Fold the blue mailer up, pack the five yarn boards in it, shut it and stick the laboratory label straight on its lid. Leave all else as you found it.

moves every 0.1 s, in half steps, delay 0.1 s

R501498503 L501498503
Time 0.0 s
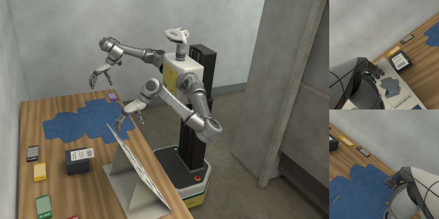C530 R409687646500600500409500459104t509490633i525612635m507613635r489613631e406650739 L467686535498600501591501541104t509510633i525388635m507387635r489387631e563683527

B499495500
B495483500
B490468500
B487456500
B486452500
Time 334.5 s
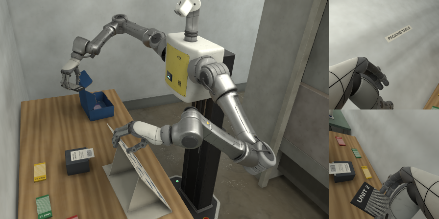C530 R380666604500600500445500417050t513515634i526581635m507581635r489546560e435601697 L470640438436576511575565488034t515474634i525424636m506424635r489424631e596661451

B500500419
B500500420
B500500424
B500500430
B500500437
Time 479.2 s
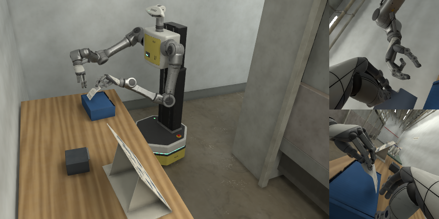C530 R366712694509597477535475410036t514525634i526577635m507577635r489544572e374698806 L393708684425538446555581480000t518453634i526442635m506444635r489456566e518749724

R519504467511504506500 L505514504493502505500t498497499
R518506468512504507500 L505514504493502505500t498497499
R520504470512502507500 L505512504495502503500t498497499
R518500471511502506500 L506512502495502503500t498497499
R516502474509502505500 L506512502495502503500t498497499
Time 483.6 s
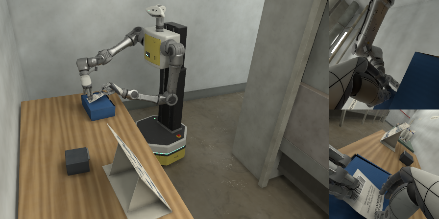C530 R380722673501600497533497406036t514525634i526577635m507577635r489544572e387688781 L397721685419521445544584468000t518453634i526442635m506444635r489456566e523754741

R503500503 L500498503t498497499
Lt498497499
Lt498497499
Lt498497499
R502500504 Lt498497499
R502504504 L500498503t498497499
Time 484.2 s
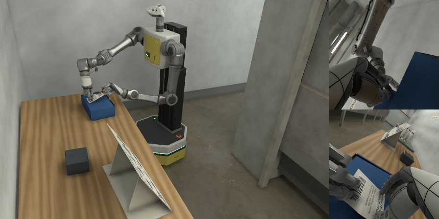C530 R381723673501600497533497406036t514525634i526577635m507577635r489544572e387689781 L397722685419521445544584468000t518453634i526442635m506444635r489456566e523754741

R502506504 Lt498497499
R500506503 Lt498497499
R500504503 Lt498497499
R502504501 Lt498497499
R503504503 Lt498497499
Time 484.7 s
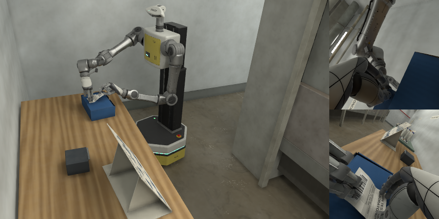C530 R381725673501600497533497406036t514525634i526577635m507577635r489544572e388690781 L397722685419521445544584468000t518453634i526442635m506444635r489456566e523754741

Lt498497499
R500504503 Lt498497499
R500504503 Lt498497499
R500506503 Lt498497499
Lt498497499
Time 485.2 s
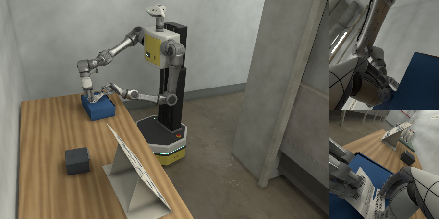C530 R381726673500600497533497406035t514525634i526577635m507577635r489544572e388690781 L397722685419521445544584468000t518453634i526442635m506444635r489456566e522754741

R500498503 Lt498497499
Lt498497499
Rt500499500 Lt498497499
Lt498498499
Lt498498499
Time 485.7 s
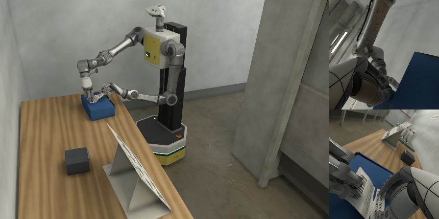C530 R381726673500600497533497406035t514525634i526577635m507577635r489544572e388690781 L397722685419521445544584468000t518453634i526442635m506444635r489456566e523754741

Lt498497499
Lt498498499
Lt499499500i500501500
Lt500501500i500499500m500499500
hold
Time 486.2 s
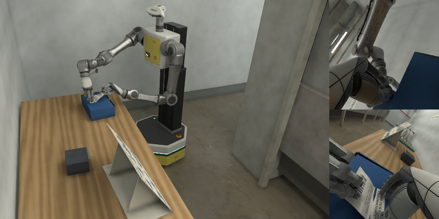C530 R381726673501600497533497406035t514525634i526577635m507577635r489544572e388690781 L397722685419521445544584468000t518453634i526442635m506444635r489456566e523754741

Lt500502500i500499500m500498500
Li500499500
Lt499504500i500497500m500497500
Lt498510500i500493500m500493500r500500502
Lt498514500i500492500m500493500r500501504
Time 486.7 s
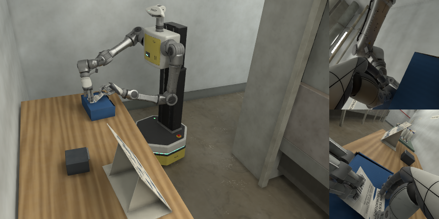C530 R381726673501600497533497406035t514525634i526577635m507577635r489544572e388690781 L397722685419521445544584468000t518455634i526440635m506441635r489456566e523754741

Lt498514500i500495500r500501504
Lt498510500i500499500r500501503
Lm500499500r500500502
Lt500502501
Lt500500501
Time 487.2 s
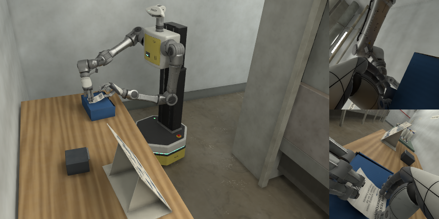C530 R381726673500600497533497406036t514525634i526577635m507577635r489544572e388690781 L397722685419521445544584468021t515471633i526433635m506434635r489457571e523754741

Lt500498501
Lt500497501
Lt501496500
Lt501496500
Lt501496499
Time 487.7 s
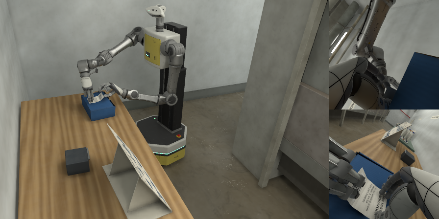C530 R381726673500600497533497406036t514525634i526577635m507577635r489544572e388690781 L397722685419521445544584468020t515470635i526433635m506434635r489456571e523754741

L503496505t501495499
L505496507
L510494510t501496499
L514494511t501496499
L520494511
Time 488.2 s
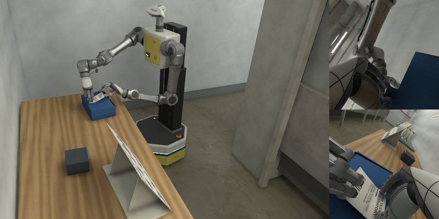C530 R381726673501600497533497406036t514524634i526577635m507577635r489544572e388690781 L398721686419521445544584468017t516466634i526433635m506434635r489456571e524754741

L522494511
L524494512t500498500
L525492510
L524490509t500499500
L522490505
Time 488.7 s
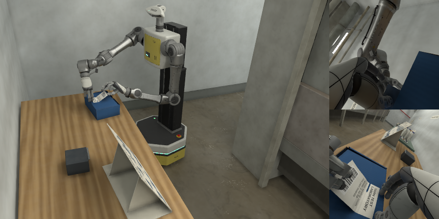C530 R381726673501600497533497406036t514524634i526577635m507577635r489544572e388690781 L402720688419521445544584468015t516464634i526433635m506434635r489456571e529754743

L517490501
L513492500t500501500
L507494501
Rt500501500 Lt500501500
Lt500501500
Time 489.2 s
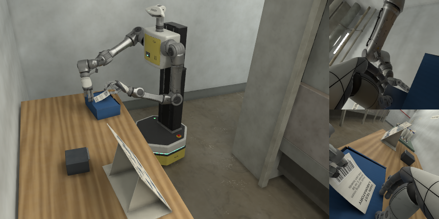C530 R381726673500600497533497406036t514525634i526577635m507577635r489544572e388690781 L407718689419521445544584468014t516464634i526433635m506434635r489456571e533754742

Lt500501500
Lt500501500
hold
R500496503 L500498503
R500492503 L499498504500498500500
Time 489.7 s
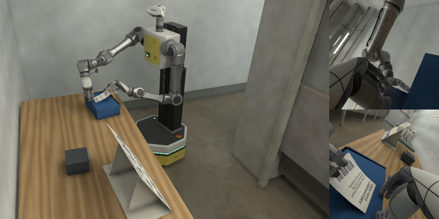C530 R381726673500600497533497406036t514525634i526577635m507577635r489544572e388690781 L407718689419521445544584468016t516465634i526433635m506434635r489456571e533754742

R502488504 L496500505500496500500
R505484504 L496500505500496500500
R506484505500498500500t500499500 L496500505500496500500
R509486505502496501500 L496500505500494500500
R513490506502496501500 L496502505500494500500
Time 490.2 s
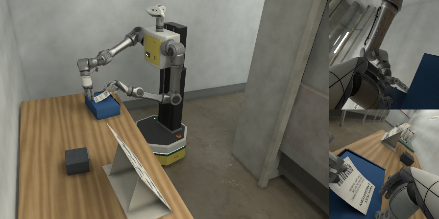C530 R381723673500600497534497406035t514525634i526577635m507577635r489544572e387689781 L406719689421521443545584469016t516466634i526433635m506434635r489456571e531754746

R517492504500496500500 L496500505500496500500
R520494504500496500500 L496500505500496500500t500501501
R522494505503496500500 L495500503500494500500
R522494505503496500500 L495500506500494500500
R521494506500496500500 L495500506500494500500
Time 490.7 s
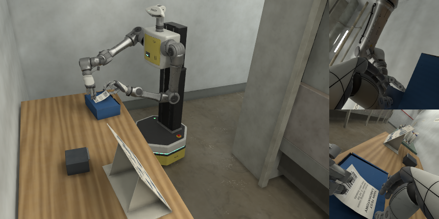C530 R385721674500600498537499407036t514524634i526577635m507577635r489544572e388689781 L405719689424522439546584472017t516466635i526433635m506434635r489456571e527755751

R518498507500496500500 L496500505
R514500509 L496500505499496502500t500499499
R511502506 L497500503
R508502506 L499500504498496499500
R505502504 L499498504
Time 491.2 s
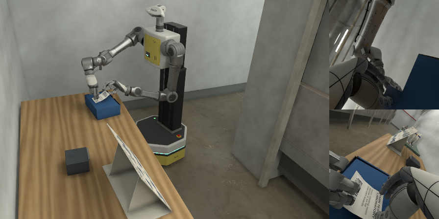C530 R390721675500600499540499408036t514524634i526577635m507577635r489544572e388691781 L404720690426521436547584473016t516466634i526433635m506434635r489456571e523755757

hold
R502500504
hold
R500498503
L502498501
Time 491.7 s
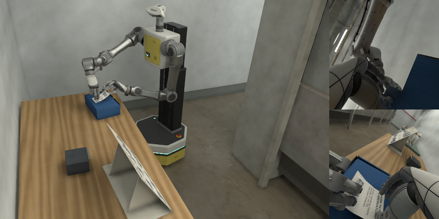C530 R390722675500600499539499408036t514524634i526577635m507577635r489544572e388691782 L404720690427521435548584473016t516466634i526433635m506434635r489456571e523755758

R503498503 L503498500500502500500
L503498500500504500500
R503500503 L504498501500506500500
R503502503 L504498501500506500500
L504498501
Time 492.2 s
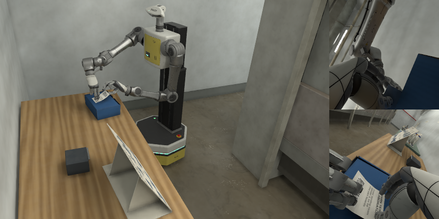C530 R390722675500600499540499408036t514524634i526577635m507577635r489544572e388692782 L404720690426521437547584473016t516466634i526433635m506434635r489456571e524755755

L504498501500502500500
L503498503500502500500
R503498503502500501500
hold
R500498503500500500500
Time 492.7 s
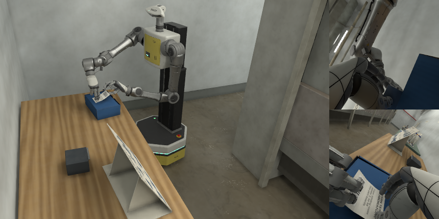C530 R391723675500600499539500408036t514524634i526577635m507577635r489544572e388692782 L405720690424522439547584471016t516466634i526433635m506434635r489456571e526755752

hold
R500498503
hold
hold
R502498501
Lt500500501
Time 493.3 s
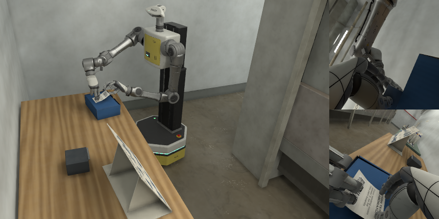C530 R391723675500600500539500408036t514524634i526577635m507577635r489544572e388692782 L405720690424522439547584471016t516466634i526433635m506434635r489456571e526755752

hold
hold
Lt500499500
R500500503
R500508503
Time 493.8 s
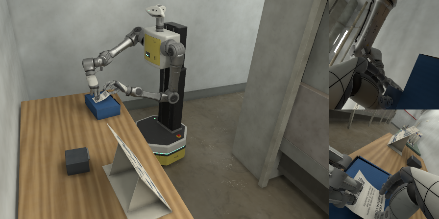C530 R391723675500600499540500408036t514524634i526577635m507577635r489544572e388692782 L405720690424522439547584471016t516465635i526433635m506434635r489456571e526755752

R500516503 Lt500500499
R503520503
R502520501
R500520503
R500522503t500501500
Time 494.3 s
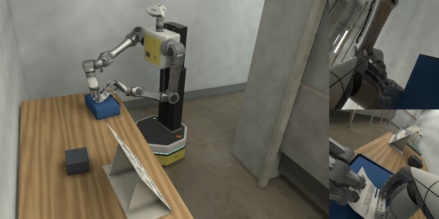C530 R391726675499600499540500408036t514524634i526577635m507576635r489544572e389693782 L405720690424521439546584471015t516465634i526433635m506434635r489456571e526755752

R500518503
R499516502t500503500i500499500m500499500r500500499
R500514503t500507499i500497500m500497500r500500497
Rt501510498i499496499m500496499
R500512503t501510498r500500497
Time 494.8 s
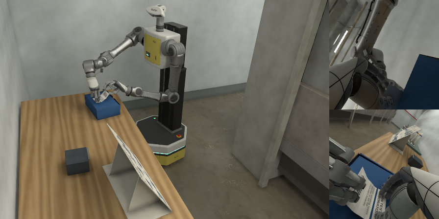C530 R391726675499600499540500408035t514524634i526576635m507575635r489544570e389693782 L405720690424521439547584471015t516465634i526433635m506434635r489456571e526755752

Rt500508499i500496500r500500497
Rt500506499i500499500r500500497
Rt500504500m500501501r500500497
Rt500502500i500501500m500502501r500501497
Rt500501501i500502501
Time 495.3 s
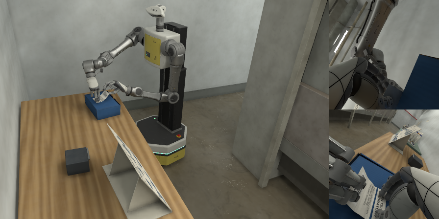C530 R391726675499600500540500408028t515528633i525573634m507573634r489544565e389693782 L405720690424521439547584471015t516465634i526433635m506434635r489456571e526755752

R502512501t500500501m500503501r500501500
Rt499499501r500500502
Ri501503501r500500503
Rr500499503
Rt499498500r500499503
hold
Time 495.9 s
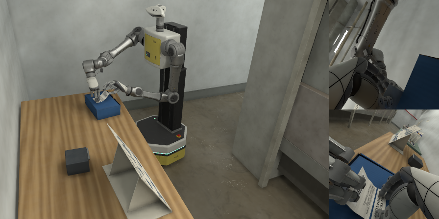C530 R391726675499600500540500408029t515528634i525573635m507574635r489544567e389693781 L405720690424521439547584471015t516465634i526433635m506434635r489456571e526755752

Rr500500502
Rm500502501
R500512503
L502500501503500497500
Rr500500501 L502500501506500492500
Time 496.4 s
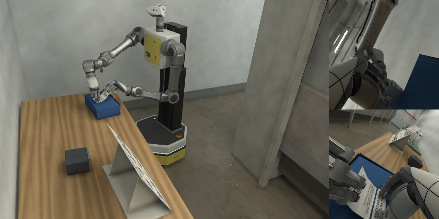C530 R391726675500600499540499408029t515528633i525573635m507574635r489544569e389693782 L405720690424522439547584471015t516465634i526433635m506434635r489456571e526755752

L503500503507500488500
L506500502509500486500
L505502504510500485500
L505500504510500485500
L505500504510500485500
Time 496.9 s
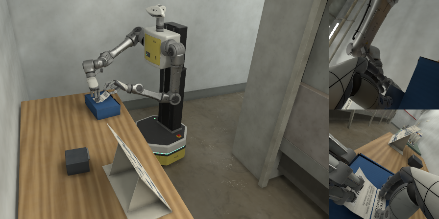C530 R391726675500600499540499408029t515528633i525573635m507574635r489544570e389693782 L406721691427535441556580478015t516465634i526433635m506434635r489456571e530754745

L506500502510500485500
L507500504510500485500
L509500505509500486500
L509498508506500489500
L509498508505500491500
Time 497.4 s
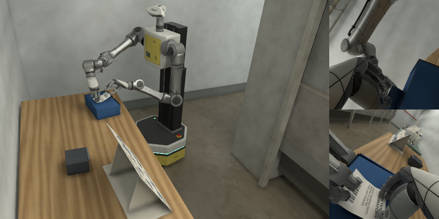C530 R391726675500600499540499408030t515528633i525573635m507574635r489544570e389693782 L408722692433549444566573484015t516465634i526433635m506434635r489456571e533753735

L509500508505500494500
L508498506504500495500
L508498506
L511498506
L509498505
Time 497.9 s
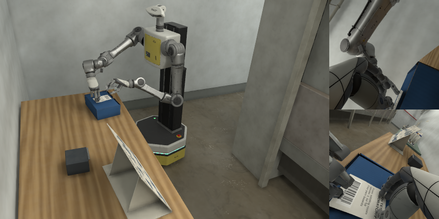C530 R391726675500600499540499408030t515528633i525573635m507574635r489544570e389693782 L410722693435553446569571486015t516465634i526433635m506434635r489456571e534752732

hold
hold
L500500500
hold
hold
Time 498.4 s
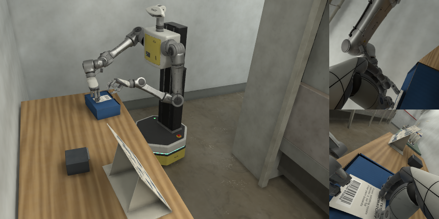C530 R391726675500600499540499408030t515528633i525573635m507574635r489544570e389693782 L411722694435553446569571486015t516465634i526433635m506434635r489456571e535752732

hold
L499500502
L497500500
hold
hold
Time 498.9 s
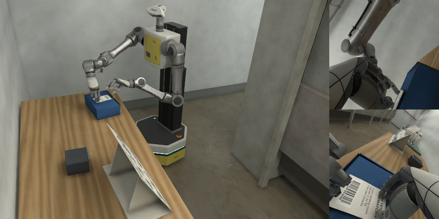C530 R391726675500600499540499408030t515528633i525573635m507574635r489544570e389693782 L411722694435553446569571486015t516465634i526433635m506434635r489456571e535752732

hold
R500500503 L507488495t499504500i500496500m500496500
R499490502 L513474487t499508500i500492500m500492500
R497482500 L517462475502500501500t498510500i500490500m500489500
R496480499t500498501i500501500m500501500r500500501 L521456468506500502500t498511500i500489500m500489500
R491488495 L523458459509498505500t498511500i500489500m500489500
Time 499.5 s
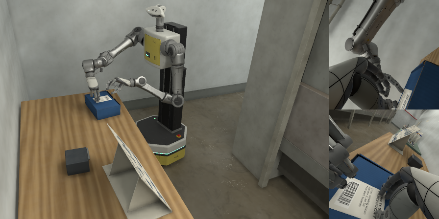C530 R390725675500600500540500408033t515527634i526576636m507576635r489544570e389692782 L413717690435553446569571486030t515472634i526426635m507426635r489456571e536751727

R487498494t500499500 L524464452513494506500t498511500i500489501m500489501
R488508496 L521472445515494507500t498511500i500489501m500489501
R494514498 L518474443516494508500t498511500i500490500m500490500
R499514502 L518476443516494508500t498511500i500490500m500490500
R502512504 L523478444515494507500t498511500i500489500m500490500
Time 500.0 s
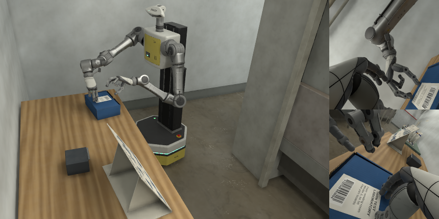C530 R388725673500600500539500408035t514525634i526576636m507576635r489544571e389690780 L418709677434556450565576498065t512490634i526408636m507408636r489456571e538747717

R502512504 L524480445515494507500t498510500i500489500m500489500
R502514504 L521484445515494507500t499510499i499490499m500490499
L523488444513494506500
R500512503i500501500 L524488442512494504500m500497500
R499502504 L524488442511494506500t500501500
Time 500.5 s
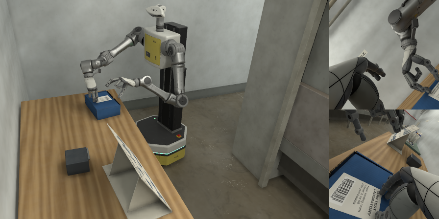C530 R388726673500600499540499408035t514525634i526576635m507576635r489544571e390691780 L424704662432559455560579512097t509506634i525392635m507392635r489456571e541743710

R501492506t500500501m500501500 L520490441511494506500
R510484510 L521492440512494504500
R523480519 L524488442513496506500
R542488531 L525490448511496506500
R552498537 L521492452509496505500
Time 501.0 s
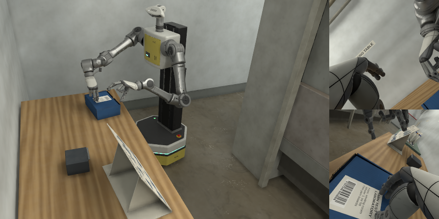C530 R390724675500600499540500408036t514525635i526577635m507577635r489544571e388692781 L429702646431560460556580524099t509507634i525391635m507391635r489456571e545738703

R542508531t500500499 L514496460507496504500
R526514519 L508498471505496504500
R511518509 L504498485
R505514504
R500510503
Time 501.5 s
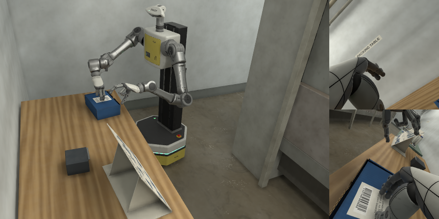C530 R398726680499600499539500408036t514525634i526577635m507577635r489544571e388699787 L433702636430560461552580530099t509507634i525391635m507391635r489456571e546735699

R500512503
Rt500500501m500500501
hold
hold
Ri500499500
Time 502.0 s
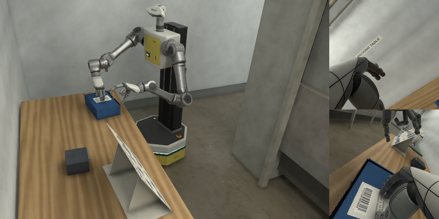C530 R399726680499600499539499408036t514525634i526577635m507577635r489544571e388699786 L433701636430560461552580530099t509507634i525391635m507391635r489456571e546735700

hold
R499514504m501500501
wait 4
L497498503
Rm500501501
hold
hold
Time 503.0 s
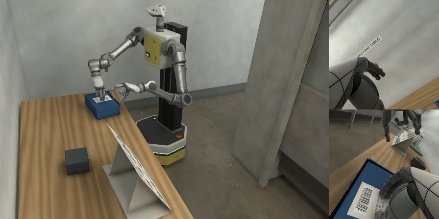C530 R399726680499600499539500408035t514525634i526576635m507576635r489544571e388699786 L433701636430560461552580530099t509507634i525391635m507391635r489456571e546735700

R500502503
R500490503
R505484507497500503500e491492505
R514480511495500506500e483492512
R525486520494500508500m500500499e480494518
R531496522495500506500e488504518
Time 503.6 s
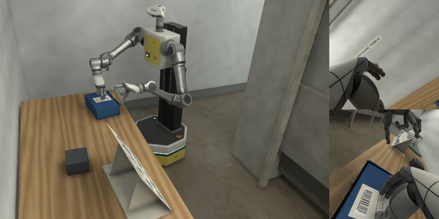C530 R400724681496600497539499408036t514525635i526576635m507577636r489544571e386698788 L432702636430560461552580530099t509507634i525391635m507391635r489456571e546736699

R522508518
R513516513
R505516507
R502514504
R500508503
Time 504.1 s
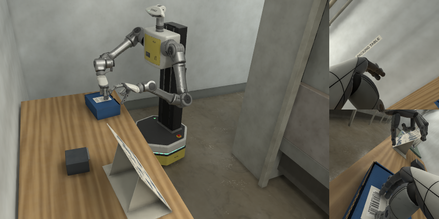C530 R404726684494600496539498408036t514524635i526576635m507577635r489544571e385700791 L432701636430560461552580530099t509507634i525391635m507391635r489456571e546735700

R500510503t500500499
R500510503
R500508503i500501500
R500498503t500501500
R500486503
R506480505
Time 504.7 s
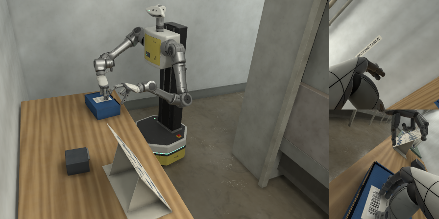C530 R404726684494600496539499408036t514525634i526576635m507577635r489544571e385700791 L432702636430560461552580530099t509507634i525391635m507391635r489456571e546735700

R511480509
R519488515
R523496519
R519508515
R511514509
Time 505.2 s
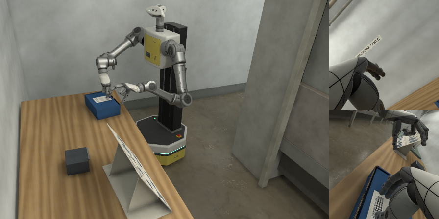C530 R408723687494600496539498408036t514525634i526577635m507577635r489544571e385701792 L432701636430560461552580530099t509507634i525391635m507391635r489456571e546735700

R503516505
R502514504
R500510503
R500508503
hold
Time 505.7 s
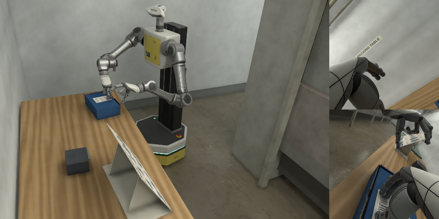C530 R409727687494600496539498408036t514525634i526577635m507577635r489544571e385703793 L433701636430560461552580530099t509507634i525391635m507391635r489456571e546735700

hold
hold
Rt500500501
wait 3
R500500503t500502500i500499500m500499500
R500492503500500497500t501505500i500496500m500495500
R500486503t501508500i500492500m500492500
